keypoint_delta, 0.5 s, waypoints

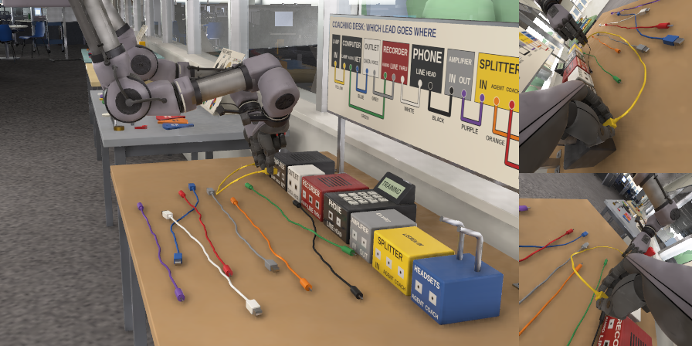R 21 380 1479, 13 99 5, -32 0 95, 10, tips 15 35 124, 22 60 125, 5 59 126, -12 43 56, -28 40 51. L -4 445 1807, 16 99 4, -27 0 96, 10, tips 14 -33 125, 21 -58 126, 5 -58 125, -12 -43 55, -28 -40 51. Base. Camera 1291, 0 26 97, 100 0 0

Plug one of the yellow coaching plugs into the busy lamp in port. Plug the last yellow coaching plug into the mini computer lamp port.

R501499501498500509504500491t504532485i499483493m500484492r500500500l500500500 L500502500519496495513496513t505465483i498520491m500516491r500501501l500500500 B500500500
